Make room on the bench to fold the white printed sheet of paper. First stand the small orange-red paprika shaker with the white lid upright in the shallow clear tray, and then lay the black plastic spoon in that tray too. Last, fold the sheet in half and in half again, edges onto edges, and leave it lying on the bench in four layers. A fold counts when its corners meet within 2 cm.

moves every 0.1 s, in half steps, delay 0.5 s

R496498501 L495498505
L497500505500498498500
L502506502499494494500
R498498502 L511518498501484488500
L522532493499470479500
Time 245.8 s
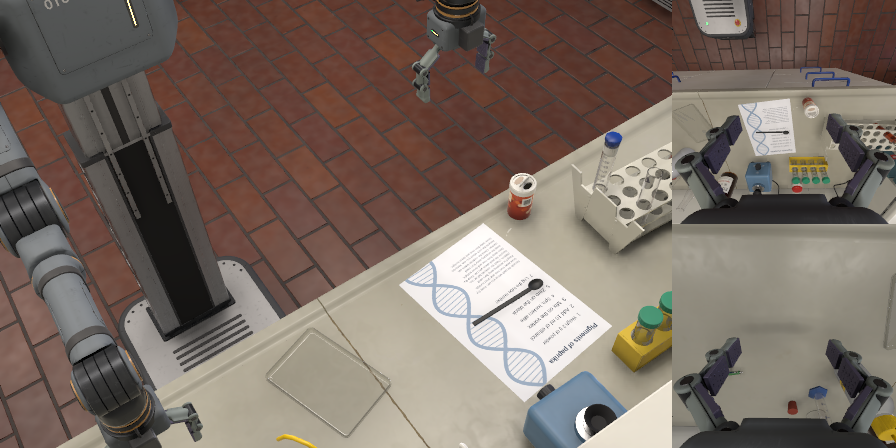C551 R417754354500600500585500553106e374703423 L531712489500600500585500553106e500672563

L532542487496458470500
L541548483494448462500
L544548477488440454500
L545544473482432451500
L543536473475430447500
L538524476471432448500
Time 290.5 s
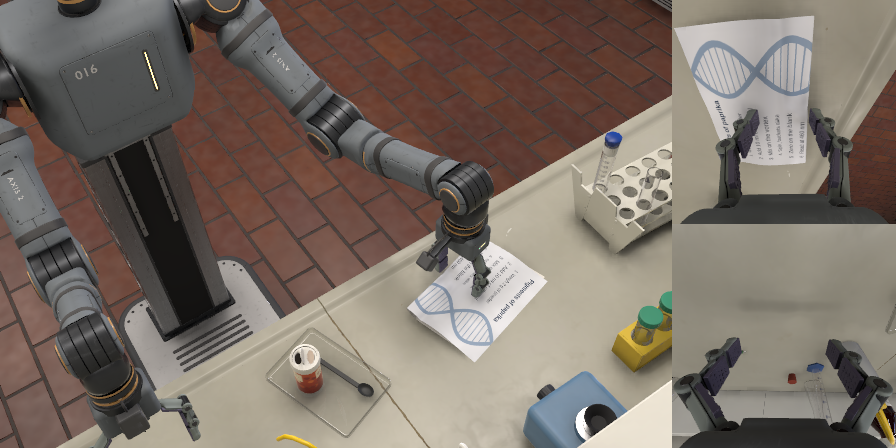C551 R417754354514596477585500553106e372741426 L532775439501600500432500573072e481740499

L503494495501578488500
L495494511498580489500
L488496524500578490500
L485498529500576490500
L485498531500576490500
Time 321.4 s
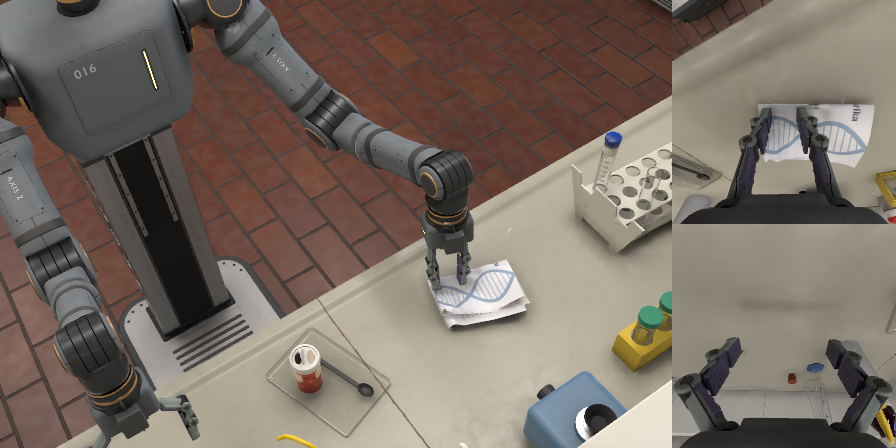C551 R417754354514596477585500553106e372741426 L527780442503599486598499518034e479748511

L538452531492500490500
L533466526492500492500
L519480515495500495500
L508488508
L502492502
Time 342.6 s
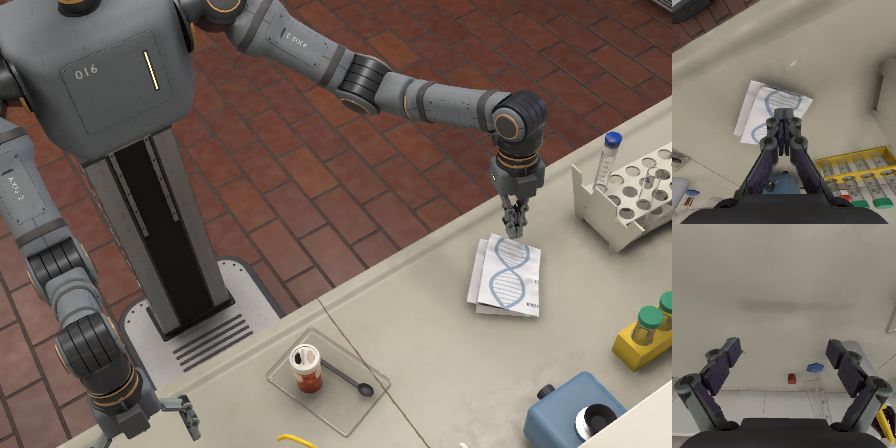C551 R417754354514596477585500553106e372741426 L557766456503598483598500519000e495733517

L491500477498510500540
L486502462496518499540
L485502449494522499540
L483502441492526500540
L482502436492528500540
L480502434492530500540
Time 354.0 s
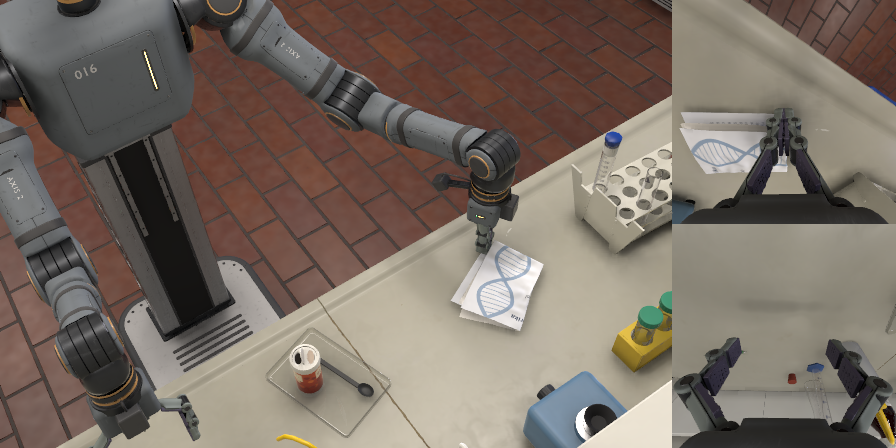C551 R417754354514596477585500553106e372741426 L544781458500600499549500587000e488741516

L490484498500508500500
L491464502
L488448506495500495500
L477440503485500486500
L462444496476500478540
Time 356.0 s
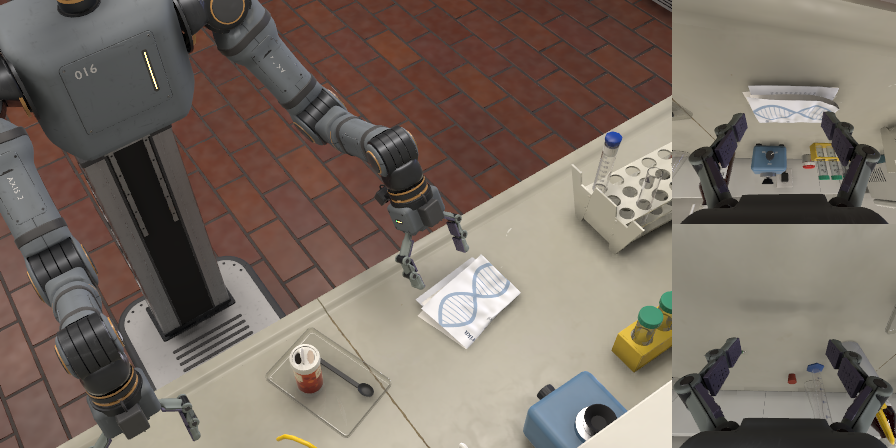C551 R417754354514596477585500553106e372741426 L523769439532588465575500567096e472756524

L511490515491494514460
L522484528482490527460
L532480538473484537460
L542476549464480549460
L547474556461478557460
L547478556458476558465
L544486551458476558500
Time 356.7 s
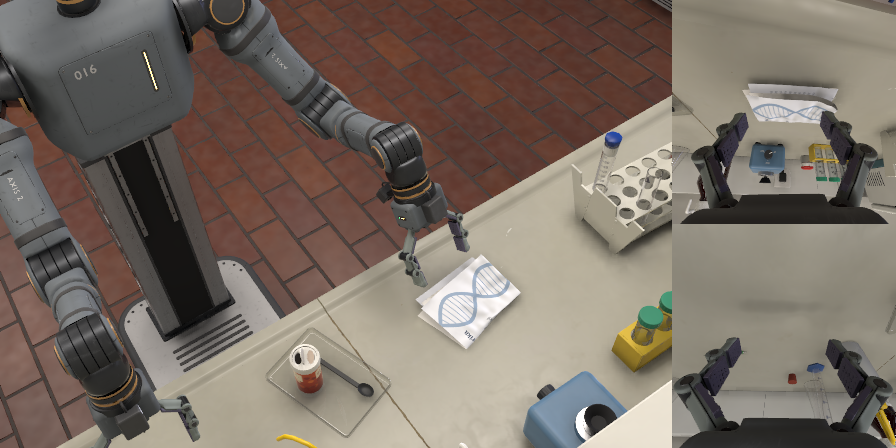C551 R417754353514596477585500553106e372741426 L524768440528588463573505568090e474755526

L543496547458476558500
L543502545459476556500
L542508540461476553500
L539514535465478547500
L526520520474484535500
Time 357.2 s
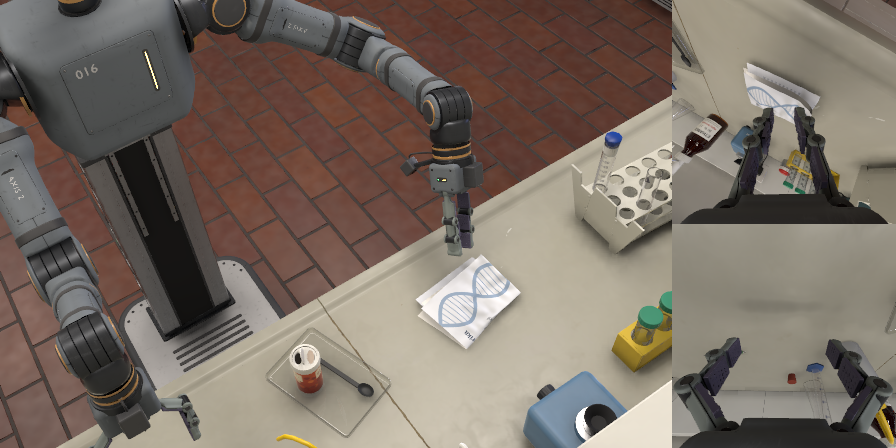C551 R417754354514596477585500553106e372741426 L534764451502581441550550570022e493731555

L511526505483490523500
L499524494
L494518490
hold
hold
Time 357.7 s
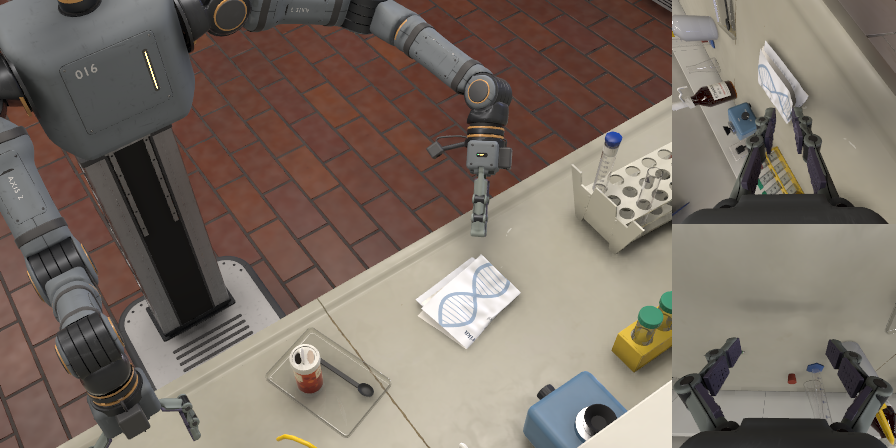C551 R417754354514596477585500553106e372741426 L542766458487561422518579559022e495722563

L498498502
hold
hold
hold
hold
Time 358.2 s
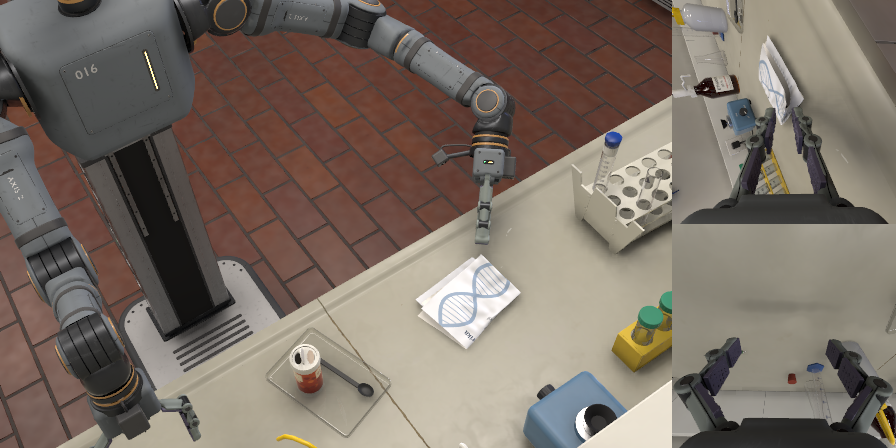C551 R417754354514596477585500553106e372741426 L543771457485556418510583555022e493729560

hold
L495496503
hold
hold
L496496501
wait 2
L495502495
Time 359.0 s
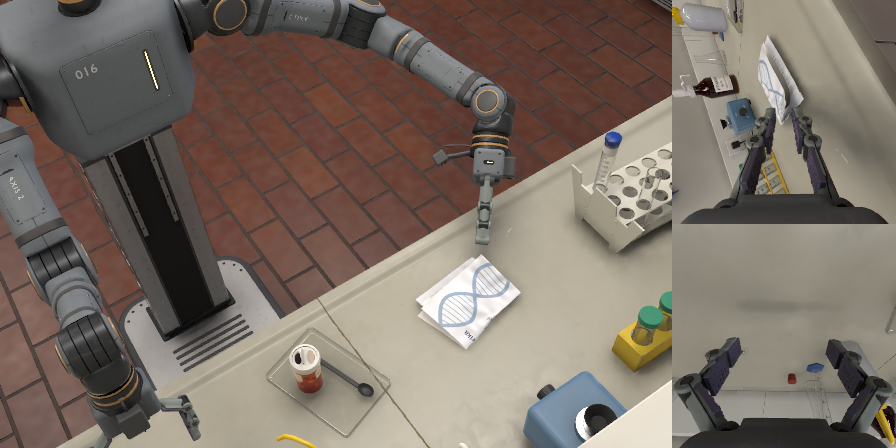C551 R417754354514596477585500553106e372741426 L543771457485556418510583555022e493729560

L494508488
L493514478
L490518471
L490518471
L491514475
L494510482
L494506488
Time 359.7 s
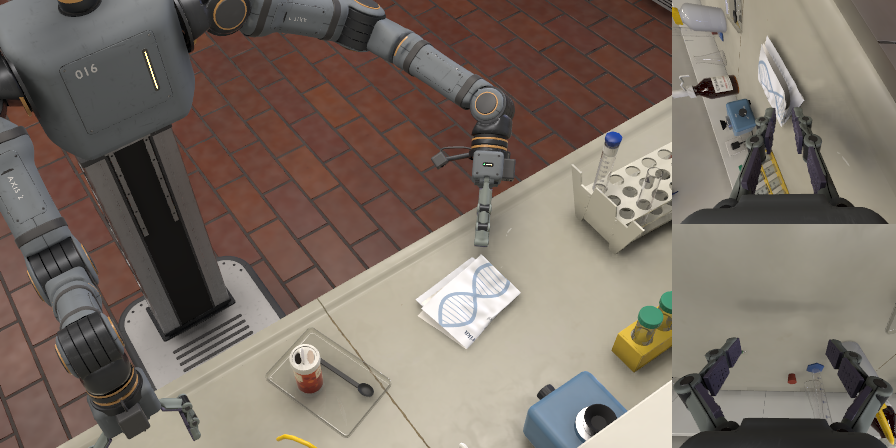C551 R417754354514596477585500553106e372741426 L543772456485556418510583555022e492730559

L495502493
L497500497500498500478
hold
hold
hold
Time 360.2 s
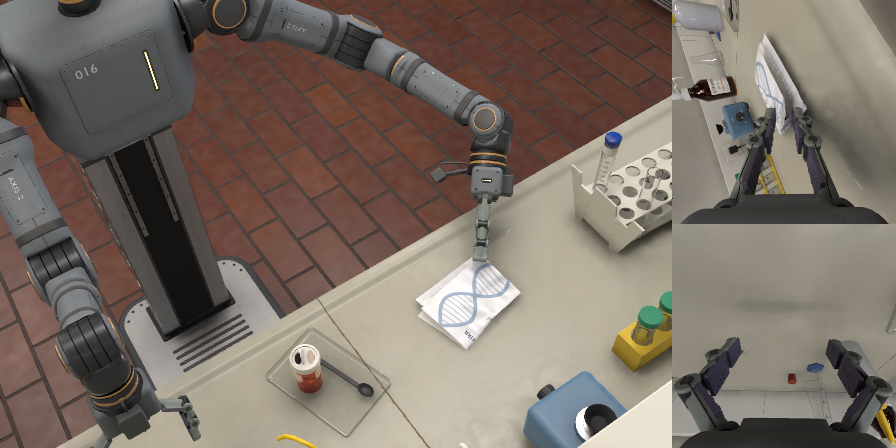C551 R417754354514596477585500553106e372741426 L542776451485556419510583555022e490736553

hold
hold
hold
L498490502
L495478503
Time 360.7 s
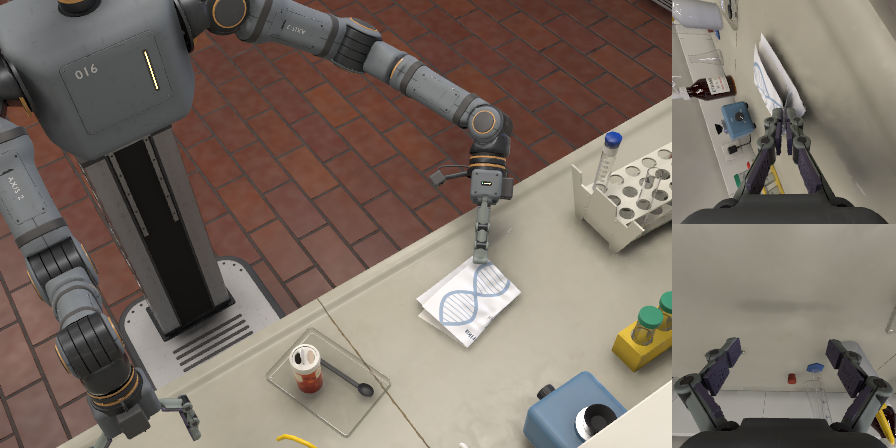C551 R417754354514596477585500553106e372741426 L542776450486556418510583555002e490737552

L495458503
L496440501500502498500
L496428499502506492500
L495424495506512483500
L494422492512520466500
L492422488517526453500
L491422486521532443500
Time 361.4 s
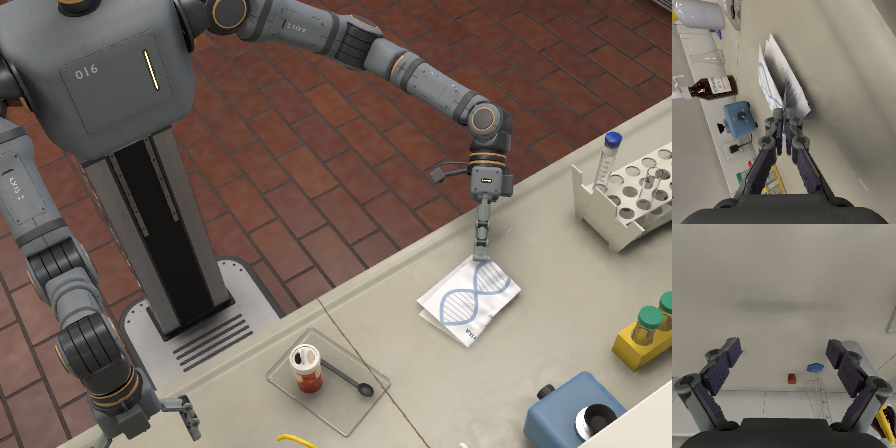C551 R417754354514596477585500553106e372741426 L542773450486556418510583555001e491736553

L489424483522534439500
L489426483524534438500
L491428484525536436500
L492440482525536436500
L492454482522534437500
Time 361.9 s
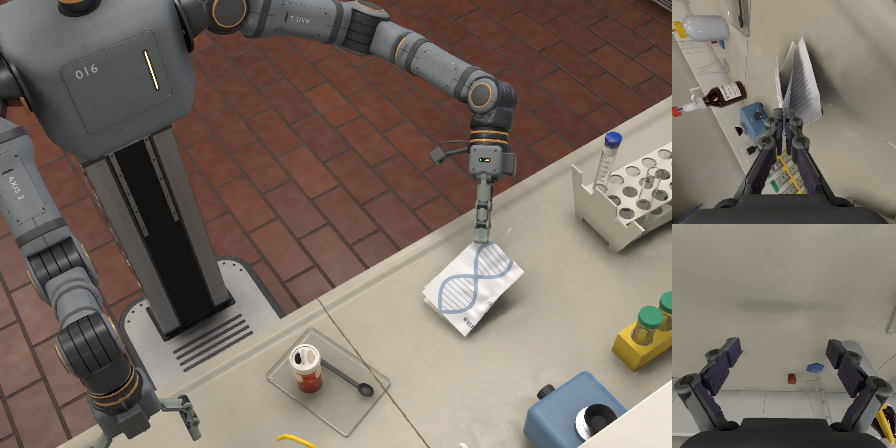C551 R417754354514596477585500553106e372741426 L541758449488563423528576558001e495729554

L490468479522534437500
L488476479523534435500
L489480477525536436500
L488482479524534438500
L491482477524534438500
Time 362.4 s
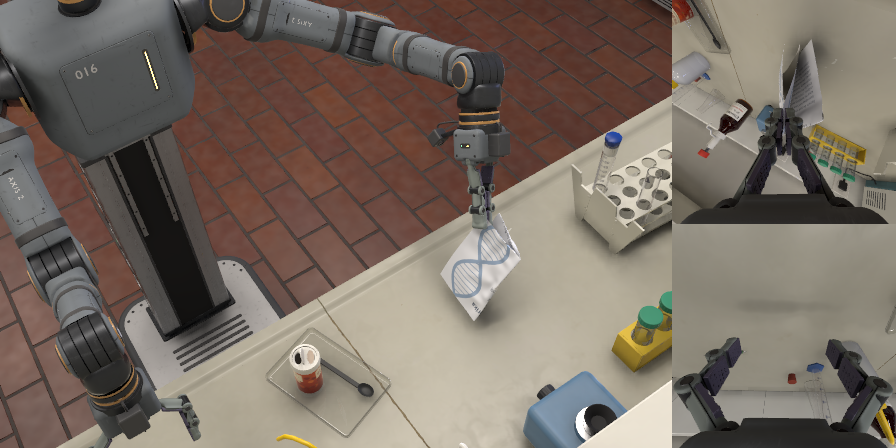C551 R417754354514596477585500553106e372741426 L540744445502578437571543555001e497730544

L489482477525534436500
L491486477523534435500
L489490477523534435500
L491498477525536436500
L489504477525536434500
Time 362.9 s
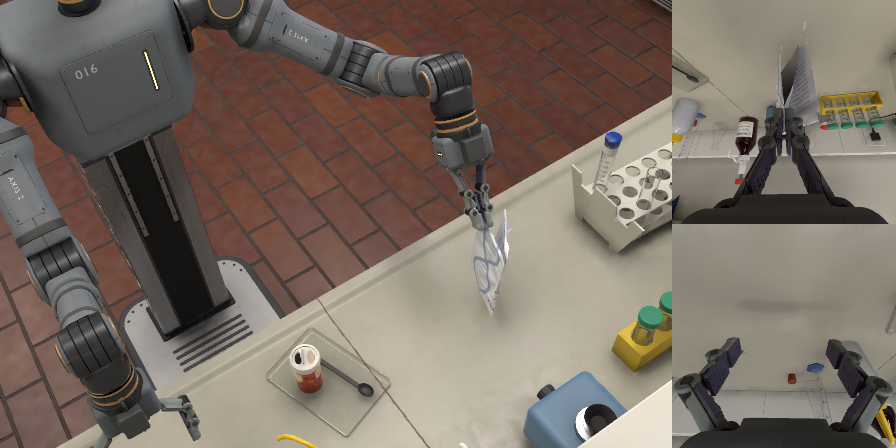C551 R417754354514596477585500553106e372741426 L538738440526581448593492535001e492738528

L489508477525536436500
L489510477522534437500
L491508477522534437500
L491508477521532441500
L492506482517526453500
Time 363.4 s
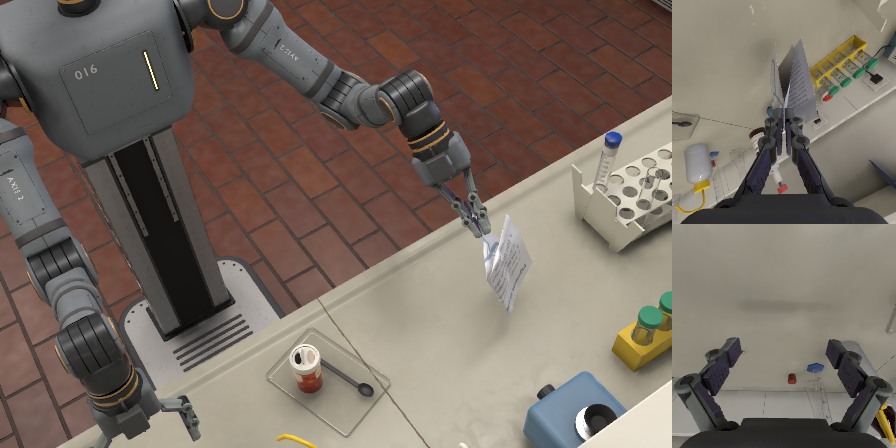C551 R417754354514596477585500553106e372741426 L537737435548573452586450509001e484746520

L492504488512518466500
L495502495506510481500
hold
hold
hold
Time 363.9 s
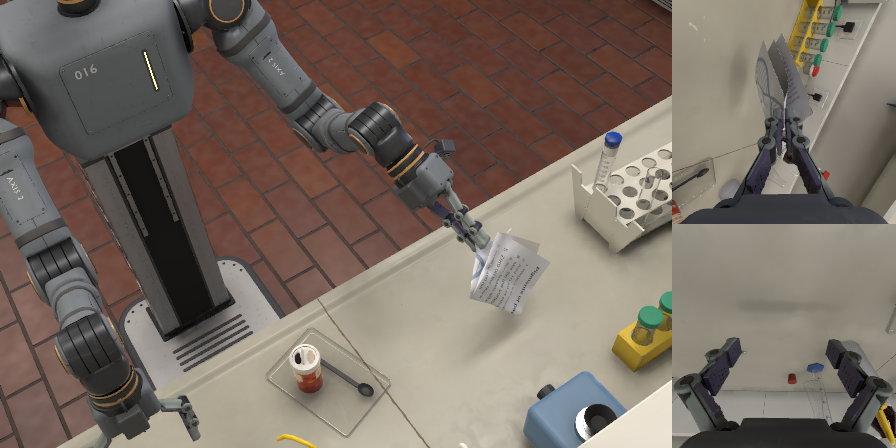C551 R417754354514596477585500553106e372741426 L535739430565556449554418479001e471756518

hold
hold
L498498502500500498500
L500498502
hold
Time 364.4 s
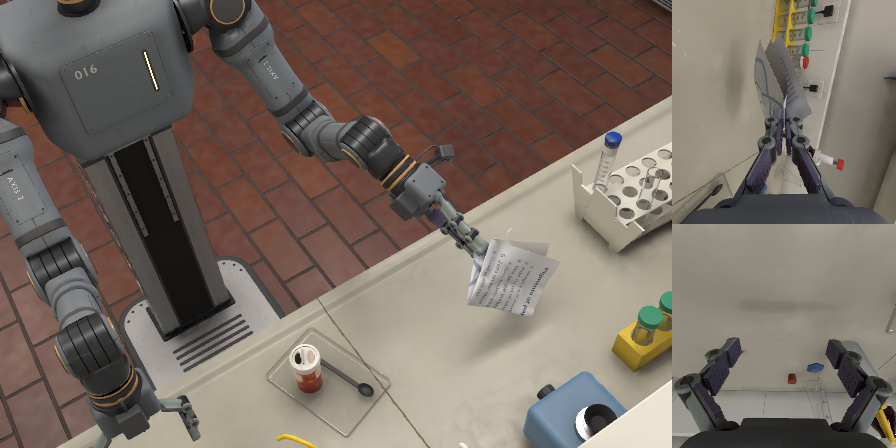C551 R417754354514596477585500553106e372741426 L534740428569549446539413470001e466759519

hold
L492506506
L485518511
L473538521
L463554529
L455568537
L450576538
L452576538
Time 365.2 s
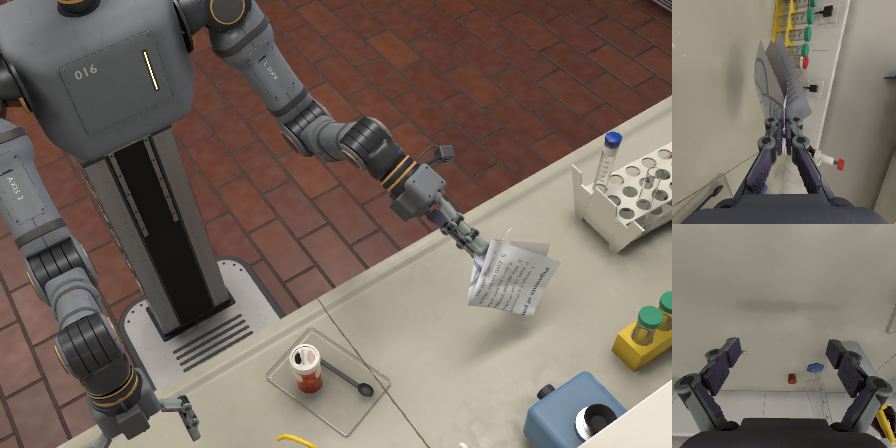C551 R417754354514596477585500553106e372741426 L534740428569548446538413470001e466759519

L455576535
L460572532
L463572529
L468566525
L472562522
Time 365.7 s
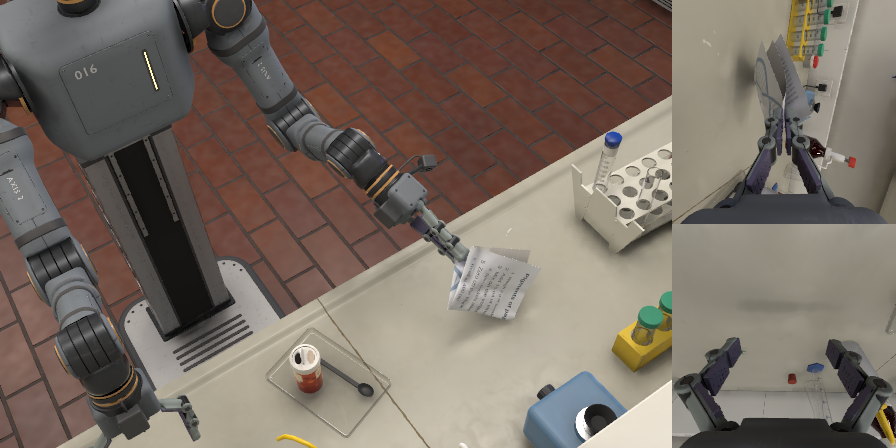C551 R417754354514596477585500553106e372741426 L527751434569548446538412470001e457764529

L478554517
L483544513
L488532510
L492520506500500500517
L494510507
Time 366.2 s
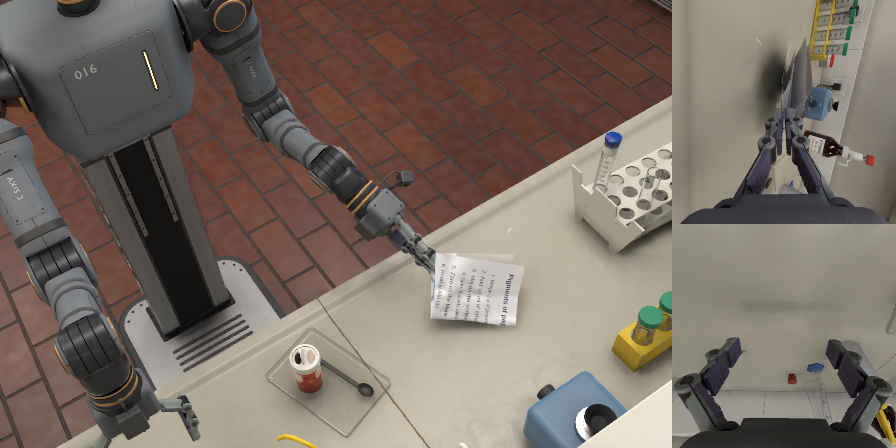C551 R417754354514596477585500553106e372741426 L519767440569548446538412470001e444766539

L495500505
hold
L495492503
L495494503502500502500
L495494505503500505500
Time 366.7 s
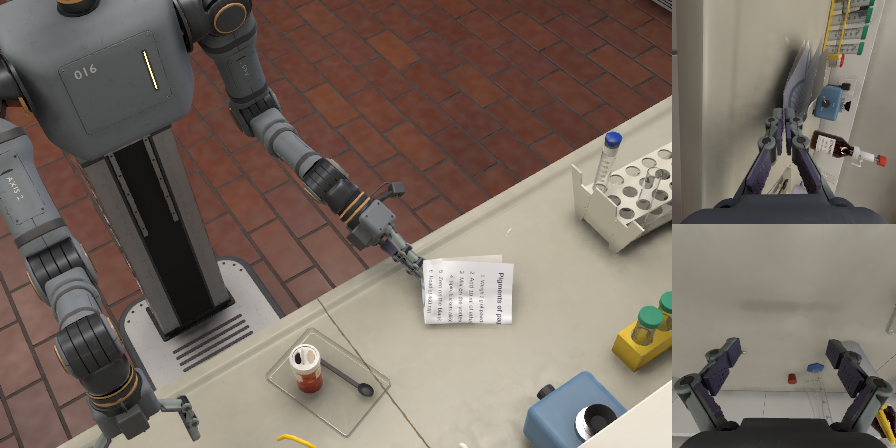C551 R417754354514596477585500553106e372741426 L516777443569548446538412470002e437767543

L492494506505500507500
L490492510508500510500
L482490514513500517500
L477484519517500522500
L472478522522500530500
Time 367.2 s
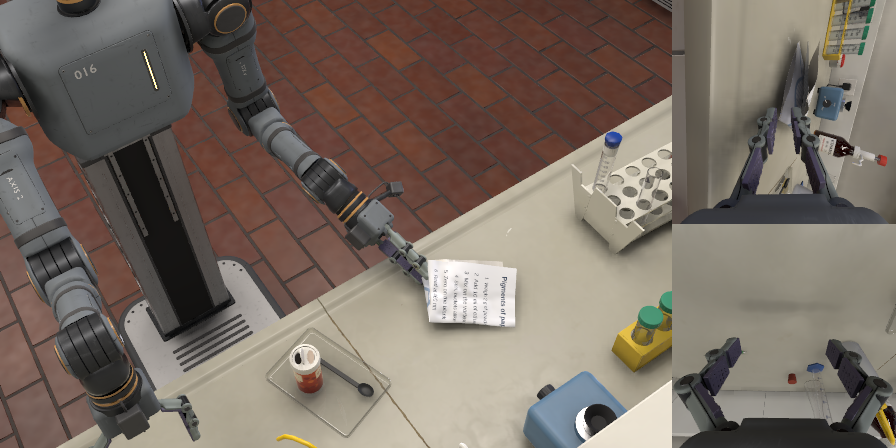C551 R417754354514596477585500553106e372741426 L515776443569549446538413470019e437767543

L472468522525500532500
L481458522525500532500
L491454521522500530500
L498458518517500522500
L503466515513500515500
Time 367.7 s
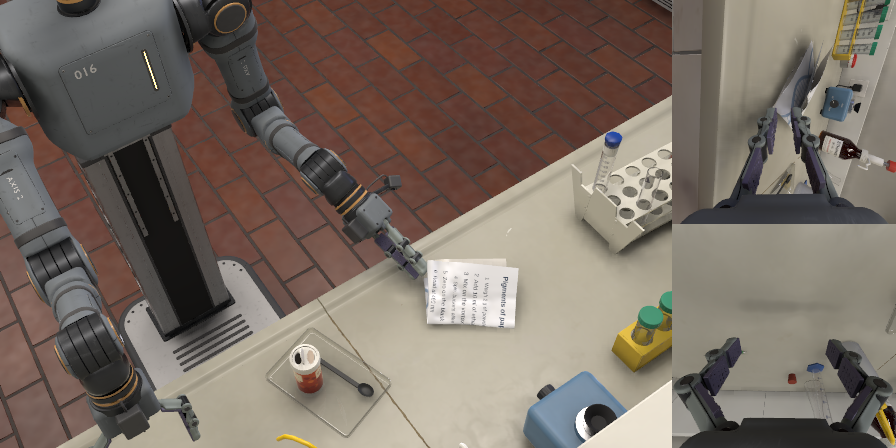C551 R417754354514596477585500553106e372741426 L512775445564558450546419464019e439767542

L502478509508500510500
L503486505
hold
L500496502
hold
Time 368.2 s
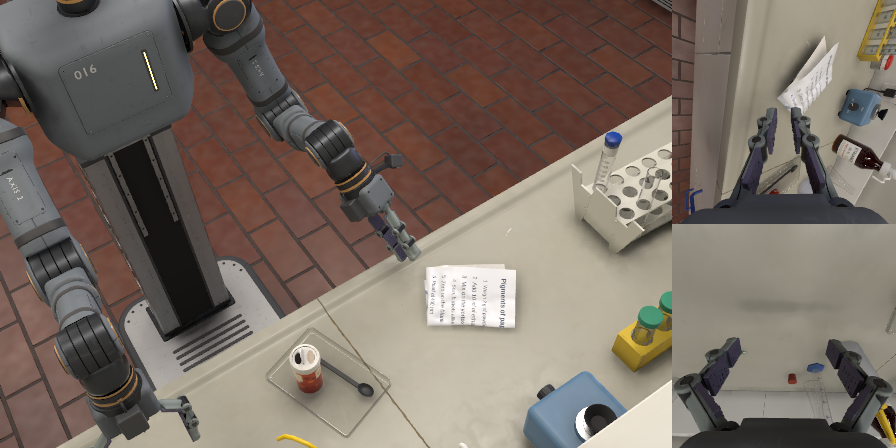C551 R417754353514596477585500553106e372741426 L509768449549578461561437452019e453765536

hold
L506498501500492508531
L516498500500484518500
L533500497498468534500
L546500496498458547500
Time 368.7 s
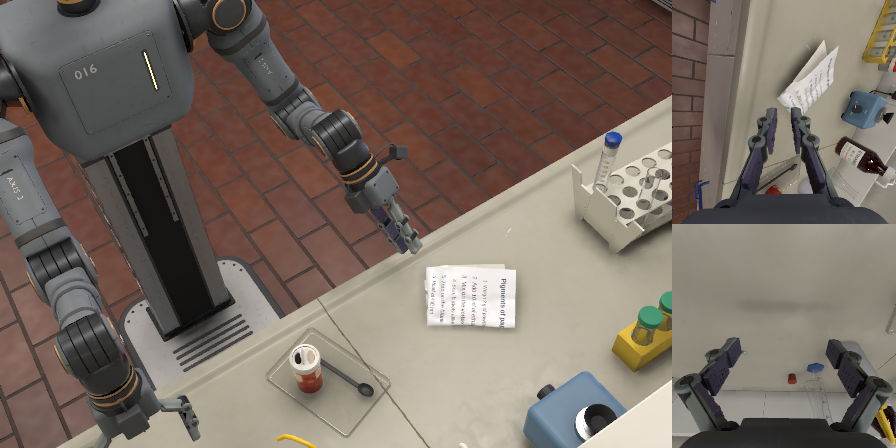C551 R417754354514596477585500553106e372741426 L510765450546581464564441450019e459763535

L554500496498450555500
L556498496499448557500
L554498496499446559500
L552498495500448555500
L548506495506454546500
L542516495515464534500
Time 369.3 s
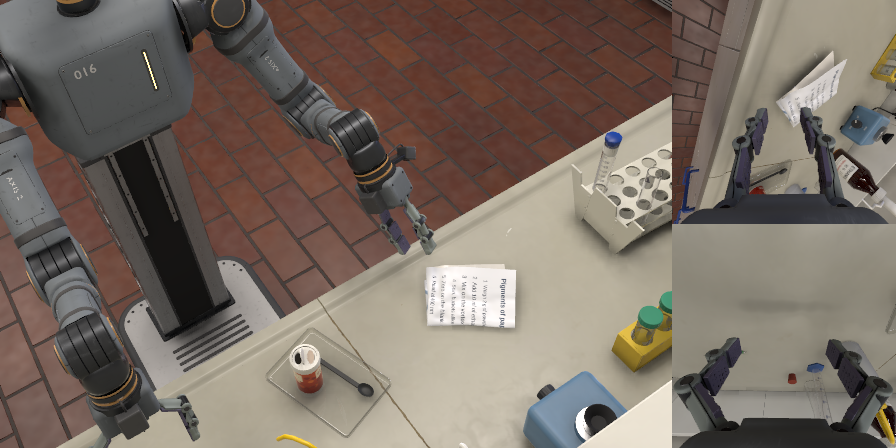C551 R417754354514596477585500553106e372741426 L514765450537588469579453461049e468759531

L530530494524478522500
L520538494529490509500
L507540495528498502500
L500538498523502499500
L496536501
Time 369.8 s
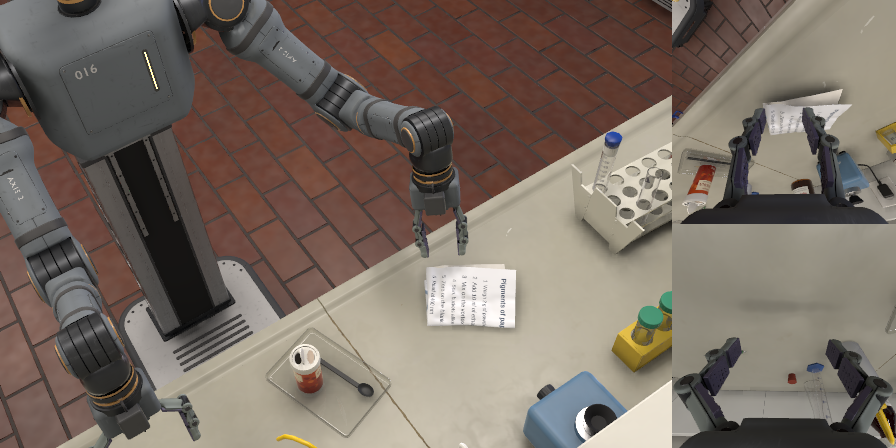C551 R417754354514596477585500553106e372741426 L526766448508597479599491496050e484747523

L496536501507502497500
L497532503
L498526502
L498516502
L498510500500500500505
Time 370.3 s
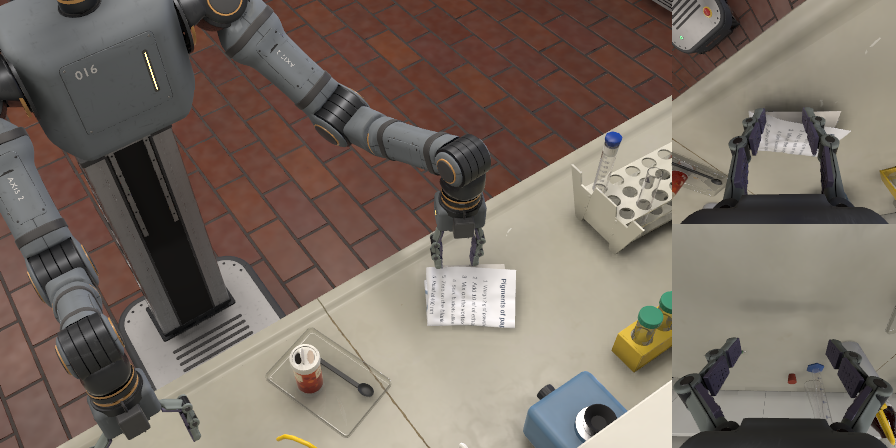C551 R417754353514596477585500553106e372741426 L531774447499600497600501505050e483744509

L496504501
L494504501500500500510
L491504502
L491502502500500500506
L489502502500500500500
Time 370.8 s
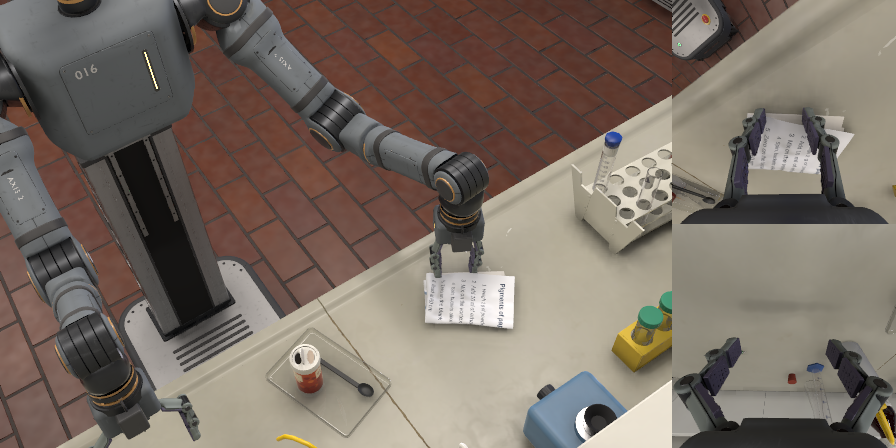C551 R417754354514596477585500553106e372741426 L531780447500600500600500504050e481745508

L489502502500500500506
L489504502
L489504502
hold
hold
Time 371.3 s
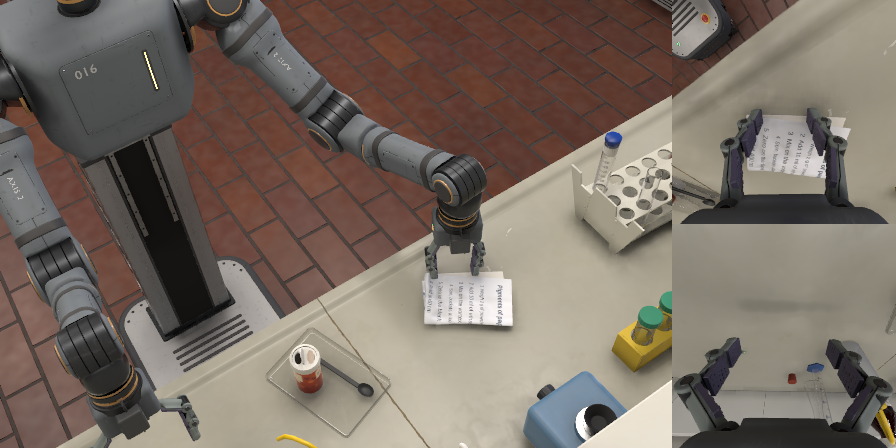C551 R417754354514596477585500553106e372741426 L530781447500600500600500504064e480746508

hold
hold
L498504502500500500500
L498506502500500498504
L496508501
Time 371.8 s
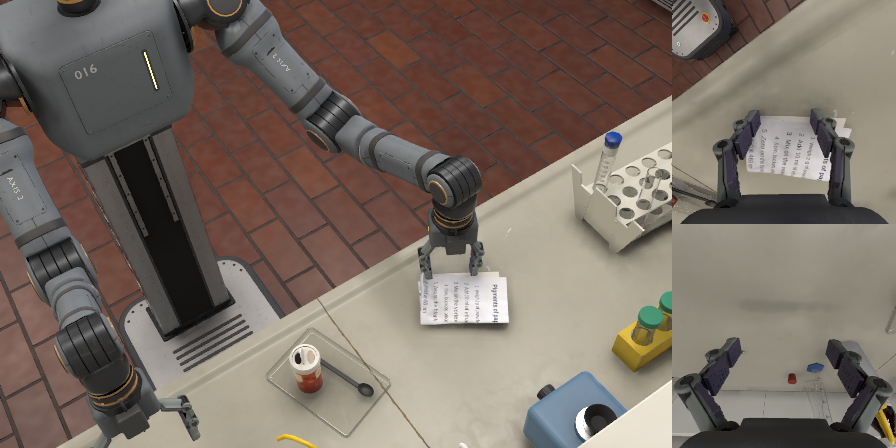C551 R417754354514596477585500553106e372741426 L528781447500600500600500504070e479747509

L494510501500500500508
L492508500
L491506502500500500504
L489506502
L491506502
hold
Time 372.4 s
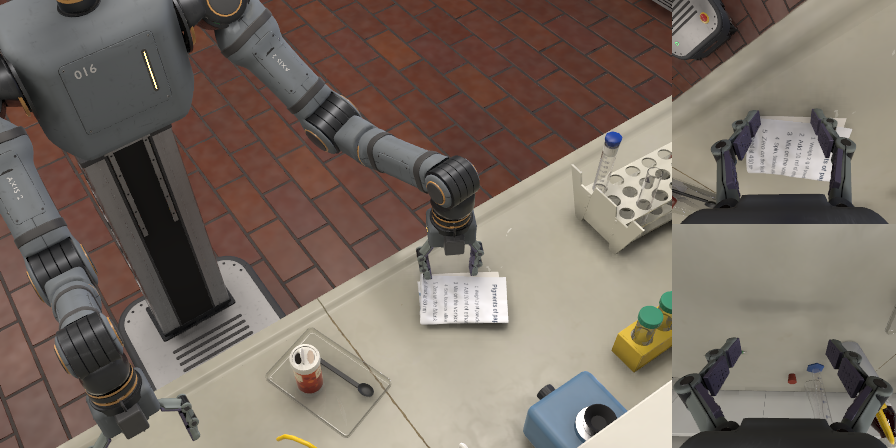C551 R417754354514596477585500553106e372741426 L528782447501600500600499505074e479747509

hold
L496504501
hold
hold
L496506501500500500500
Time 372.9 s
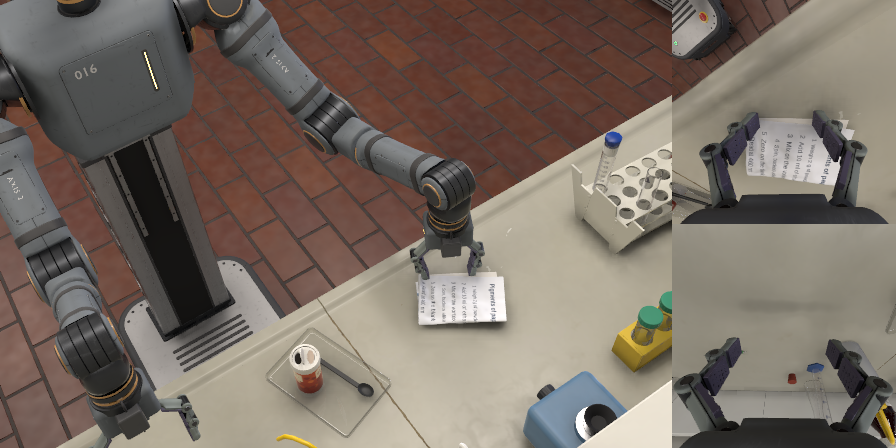C551 R417754354514596477585500553106e372741426 L527783447502600499600498505083e478748509

L496508501500500498500
L496510501
L498508502500500498497
L498498502
L500486502
L505478503498500502500
